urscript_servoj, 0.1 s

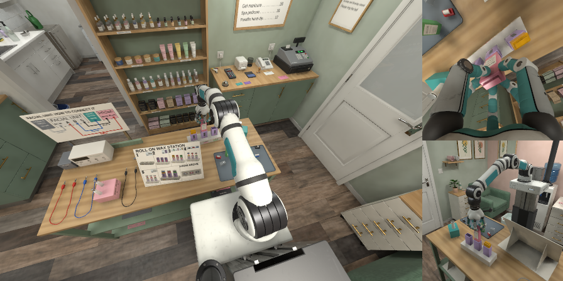R joints -3 67 48 0 67 0, 775 36 242, -4 0 -100, 100 5 -4, 24, tips 0 -20 143, 29 -9 146, 12 17 143, -12 17 143, -28 -9 146. Torso joints 925. Base. Head -14 53. Camera 17 169 1003, 58 -15 -80, -25 -97 0
servoj([-0.0462, 1.1746, 0.8370, 0.0078, 1.1704, -0.0050])
rq_move(216)
set_thumb([0.000, -0.020, 0.143])
set_index([0.029, -0.009, 0.146])
set_middle([0.012, 0.017, 0.143])
set_ring([-0.012, 0.017, 0.143])
set_little([-0.028, -0.009, 0.146])
set_torso([0.925])
set_base([0.000, 0.000, 0.0000])
set_head([-0.2490, 0.9202])

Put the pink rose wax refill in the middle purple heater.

servoj([-0.0467, 1.1789, 0.8345, 0.0077, 1.1681, -0.0043])
rq_move(240)
set_thumb([0.000, -0.018, 0.142])
set_index([0.011, -0.004, 0.138])
set_middle([0.010, 0.011, 0.141])
set_ring([-0.009, 0.010, 0.140])
set_little([-0.010, -0.003, 0.138])
set_base([0.000, 0.000, -0.0002])
